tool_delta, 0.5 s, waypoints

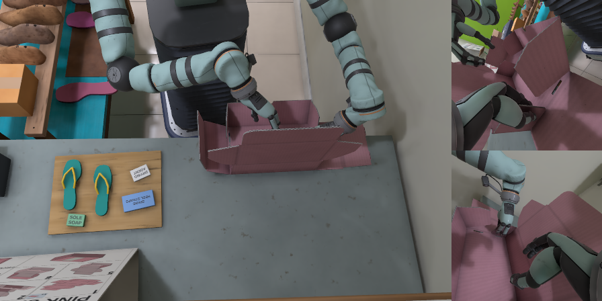R 133 849 381, 13 98 -18, 72 -21 -66, 43, tips 13 12 105, 18 67 105, 4 68 105. L 293 949 349, 3 94 -34, 100 1 10, 0, tips 12 -33 104, 18 -42 105, 4 -43 105. Base. Camera 981, 3 94 34, 100 -4 0

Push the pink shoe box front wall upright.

R543451488471483555496t500501499i500498500m500497500 L501501503500500500500t510472485i497519490m500508496 B500500500
